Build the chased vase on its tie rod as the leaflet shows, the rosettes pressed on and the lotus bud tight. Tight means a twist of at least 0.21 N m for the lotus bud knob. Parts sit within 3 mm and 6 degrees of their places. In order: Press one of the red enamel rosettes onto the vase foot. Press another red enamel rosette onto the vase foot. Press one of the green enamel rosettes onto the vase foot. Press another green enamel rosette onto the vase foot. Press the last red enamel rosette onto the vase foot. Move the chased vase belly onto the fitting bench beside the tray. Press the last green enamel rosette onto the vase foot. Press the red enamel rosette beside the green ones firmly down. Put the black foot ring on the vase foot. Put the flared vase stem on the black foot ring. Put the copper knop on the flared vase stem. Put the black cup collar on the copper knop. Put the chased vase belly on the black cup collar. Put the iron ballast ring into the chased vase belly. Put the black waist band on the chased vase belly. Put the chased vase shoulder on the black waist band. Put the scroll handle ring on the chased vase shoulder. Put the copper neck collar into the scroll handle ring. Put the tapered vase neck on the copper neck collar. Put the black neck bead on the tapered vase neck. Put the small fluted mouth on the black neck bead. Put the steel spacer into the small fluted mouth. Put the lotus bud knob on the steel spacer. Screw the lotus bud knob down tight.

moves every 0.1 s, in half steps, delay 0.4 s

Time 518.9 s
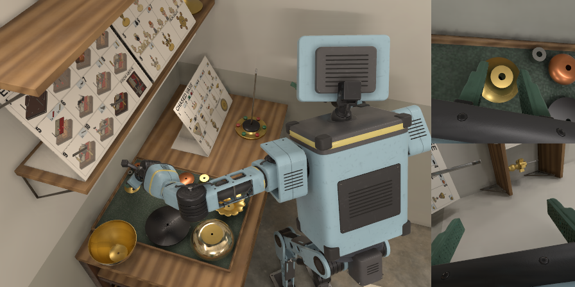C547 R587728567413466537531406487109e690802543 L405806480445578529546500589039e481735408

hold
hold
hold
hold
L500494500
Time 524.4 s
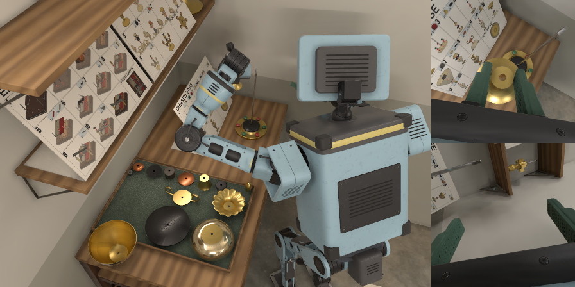C547 R587729567413466537531406487109e690802543 L521713544501579562600500499030e478723474

L552502574502496499500
L544508568502494499500
L533510556
L522512540500498500500
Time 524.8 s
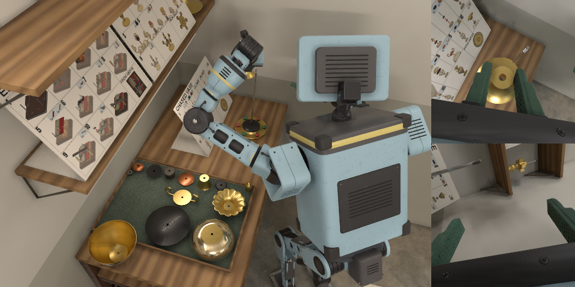C547 R587728567413466537531406487109e690802543 L534709557503579561600500495030e486717488

L514512525
L508508512
hold
hold
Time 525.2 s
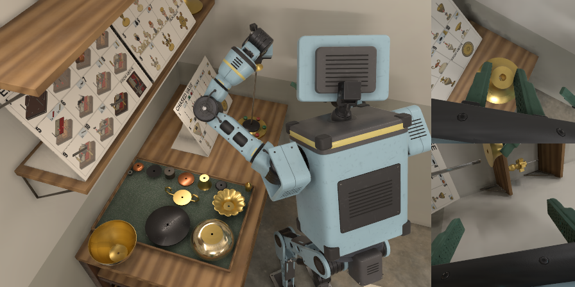C547 R587728567413466537531406487109e690802543 L541712570501579561600500498030e493716498

hold
hold
L500504497
L500510497
L502512499
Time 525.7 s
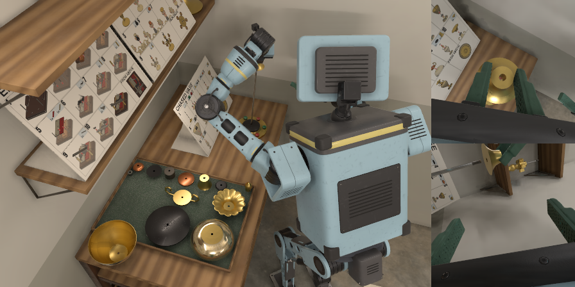C547 R587728567413466537531406487109e690802543 L542713572501579562600500499030e494717499

L503512500
hold
hold
hold
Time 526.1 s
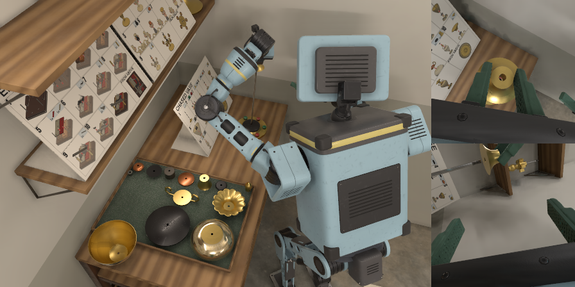C547 R587729567413466537531406487109e690802543 L542715571501579562600500499030e494718499

L499500498
L500502500
hold
L502502499
L500504497
hold
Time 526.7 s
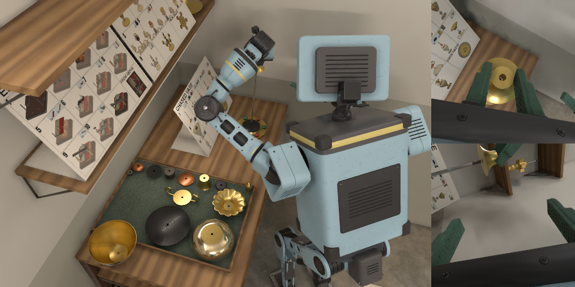C547 R587729567413466537531406487109e690802543 L543716571501579562600500499030e493718499

L500502500
L500502500
L500504500
L500504500
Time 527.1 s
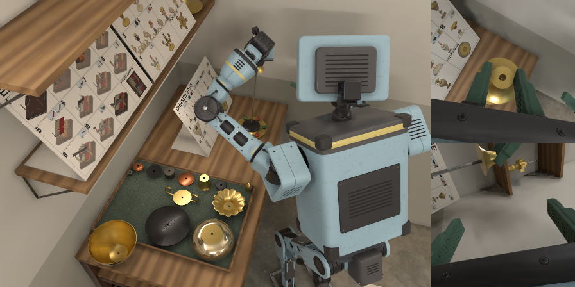C547 R587729567413466537531406487109e690802543 L543716571501579561600500499030e493719499

L500504500
L500504500
L500506500
L500506500
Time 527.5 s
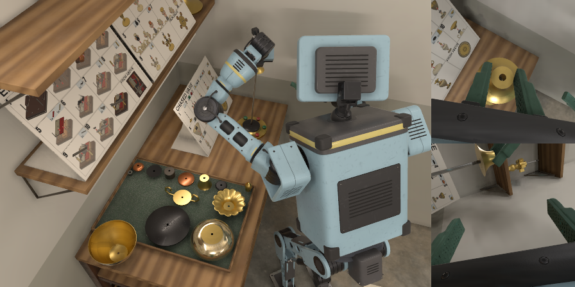C547 R587729567413466537531406487109e690802543 L543717571501579562600500498030e493719499

L500506500
L500508500
L500510500
L500510500e495500494
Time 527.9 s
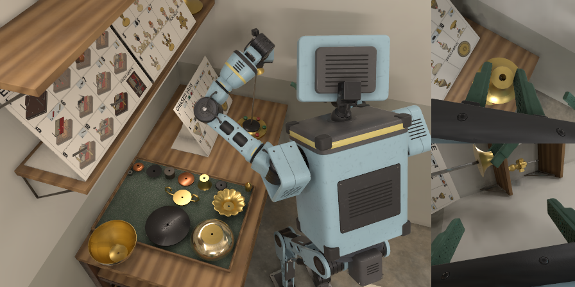C547 R587729567413466537531406487109e690802543 L543718571501579562600500498030e492720499

L502510499
L500510497
L500512500
L500510500
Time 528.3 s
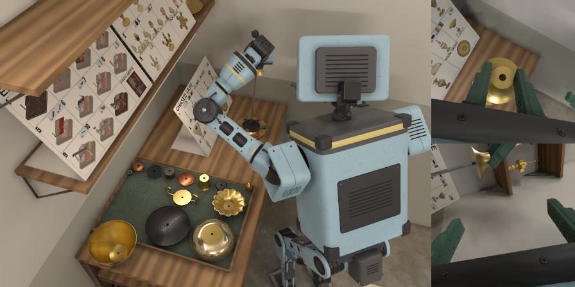C547 R587729567413466537531406487109e690802543 L543720571501579562600500499030e492721499

L500510500
L500512500
L500512500
L500510500
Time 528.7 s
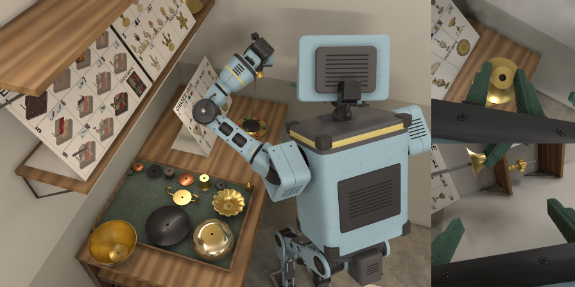C547 R587729567413466537531406487109e690801543 L543723571501579562600500499030e491722498

L500510500
L500510500
L500508500
hold
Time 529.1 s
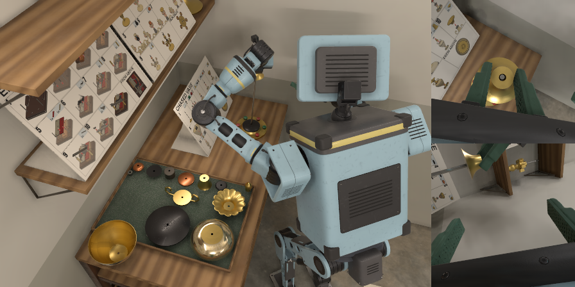C547 R587729567413466537531406487109e690801543 L543725571501579562600500499030e490723497

hold
hold
L500502500
L500508500
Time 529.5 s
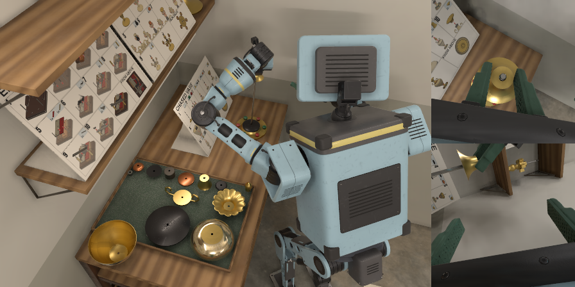C547 R587729567413466537531406487109e690801543 L543727571501579562600500499030e490724497

L499516498500498500500
L500522500
L500528500502498499500
L500532500
L500536500500496500500
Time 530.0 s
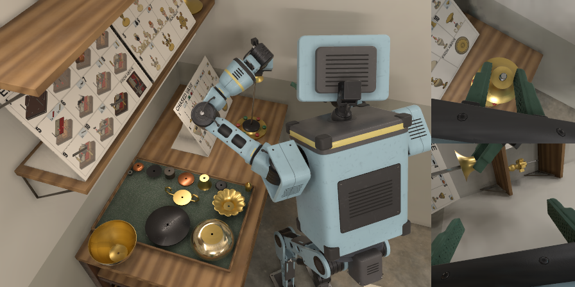C547 R587729567413466537531406487109e690801543 L543729571501579561600500499030e490725497

L500536500
L500538500
L500538500500498500500
L500538500500496500500
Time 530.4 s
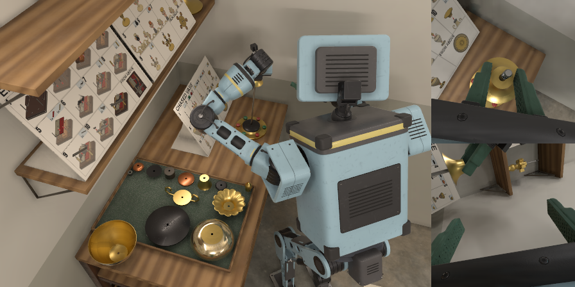C547 R587729567413466537531406487109e690801543 L543736571500579562600499501030e488729496

L500536500
L500536500500498500500
L499538498500496500500
L499538498
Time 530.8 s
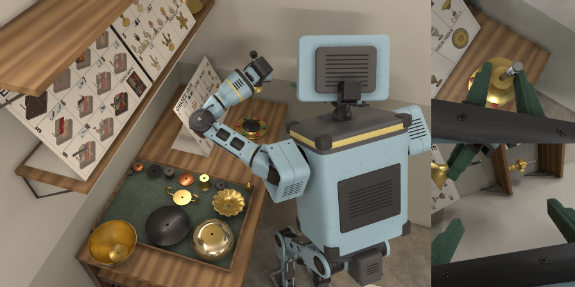C547 R587729567413466537531406487109e690801543 L543744572499579562600499503030e487733496

L500538500500498500500
L500536500500498500500
L500536500500496500500
L500538500
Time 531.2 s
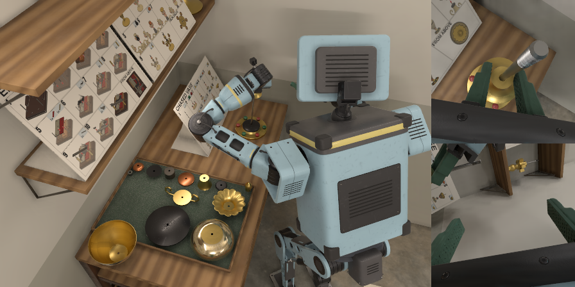C547 R587729567413466537531406487109e690801543 L542753571497579562600499505030e486739495

L500538500500498500500
L500538500500498500500
L500536500500498500500
L500538500500496500500
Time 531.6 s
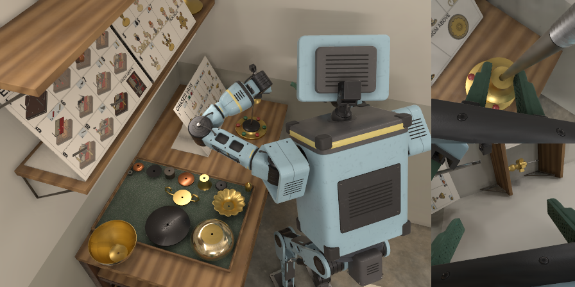C547 R587729567413466537531406487109e690801543 L542761572496579562600499507030e486743494

L500536500
L500536500500498500500
L500536500500498500500
L500538500500498500500
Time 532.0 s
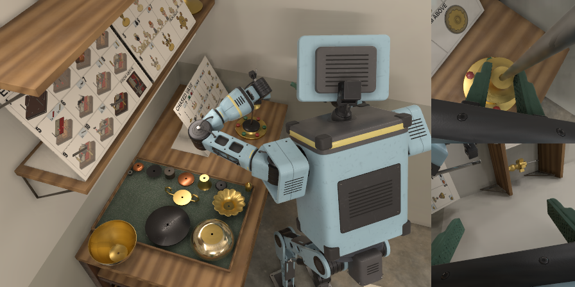C547 R587728567413466537531406487109e690801543 L542770572495579562600499509030e486748493

L500538500500496500500
L498538501
L500538500500498500500
L500536500500498500500
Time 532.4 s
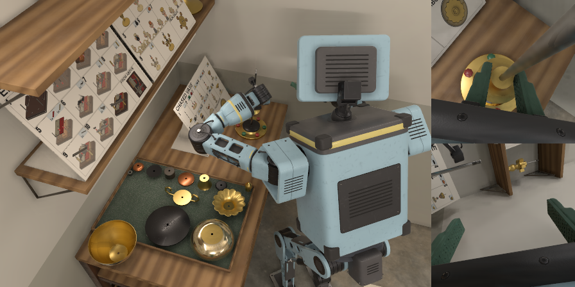C547 R587729567413466537531406487109e690801543 L542777572494579561599499511030e486751493

L500538500500496500500
L498538501
L498538501500498500500
L498534501
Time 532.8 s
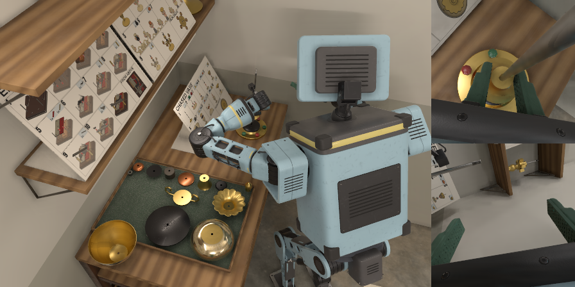C547 R587728567413466537531406487109e690801543 L542785572493579561599499513030e486755492

L500530500500498500500
L500522500
L498516501500498500500
L498510501
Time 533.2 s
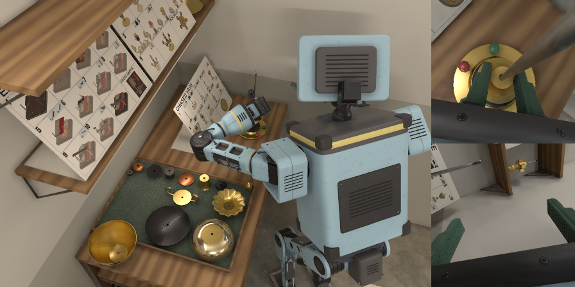C547 R587728567413466537531406487109e690801543 L542794572491579561599499515030e487761491

hold
hold
hold
hold
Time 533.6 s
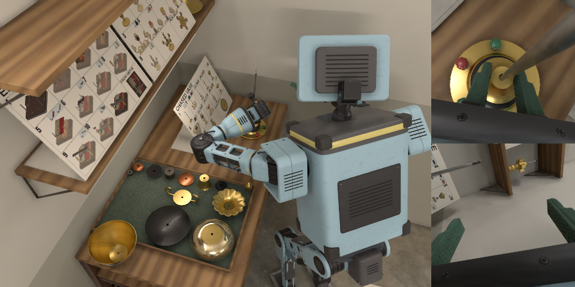C547 R587728567413466537531406487109e690801543 L542798572491579561599499516030e487763490

L498502501
L498504501
L500504503
L500500500
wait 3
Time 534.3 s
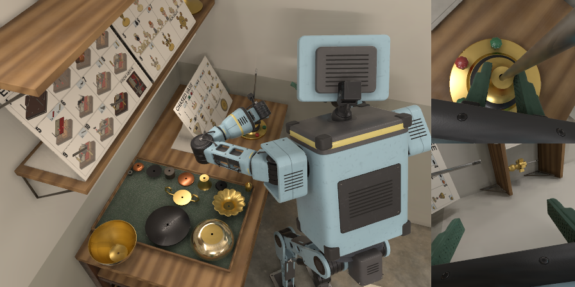C547 R587728567413466537531406487109e690801543 L542799572491579561599499516030e487763490

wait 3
L500500503
L500502503
L500504503501500502500
L498506501
L498506501
L500508503
L500500500
hold
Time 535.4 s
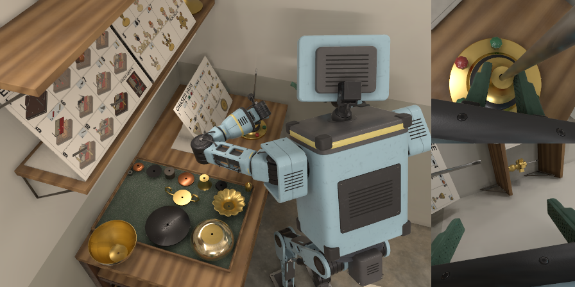C547 R587728567413466537531406487109e690801543 L542799572490579561599500516030e487764490

hold
hold
hold
hold
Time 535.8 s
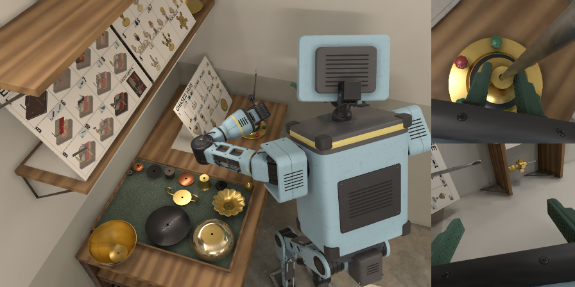C547 R587729567413466537531406487109e690801543 L542800572490578561599500516030e487764490

L500498503
L500500503
hold
L500502503
hold
L500504503
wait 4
L500500500
